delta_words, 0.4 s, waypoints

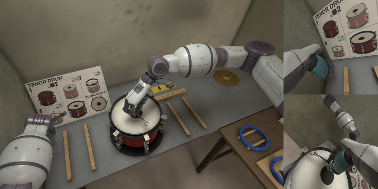R -35 642 458, -11 99 -2, -78 -10 -62, 4, tips 22 44 153, 30 68 155, 6 70 155. L -491 778 427, -1 100 0, 77 0 -64, 6, tips 21 -45 154, 30 -71 155, 6 -72 154. Base. Camera 877, 0 75 66, 100 0 0

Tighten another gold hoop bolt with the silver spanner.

R left 90 near 50 ccw 25 close 4t501510498i500493498m500497499 L up 1 tipaway 0 open 1t500501500i500500500m500500500 B500500500
